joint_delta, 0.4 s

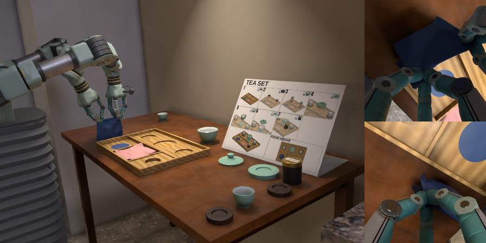R joints 107 6 -114 77 -94 86 40, 549 1 118, 3 0 -100, -100 0 -3, 1, tips 0 -4 148, 7 3 146, -11 8 147. L joints 110 11 -109 119 -128 88 83, 456 1 120, 37 0 -93, 93 0 37, 2, tips 0 6 149, 9 -7 149, -8 -5 149. Torso joints 303. Base. Camera -29 -1409 442, 53 81 -24, 82 -56 -7

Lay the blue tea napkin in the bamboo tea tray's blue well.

R502548491541490488497499t500511494i491495495m512491494 L487447509457501507508498t500487494i486510491m514509491 B500500500
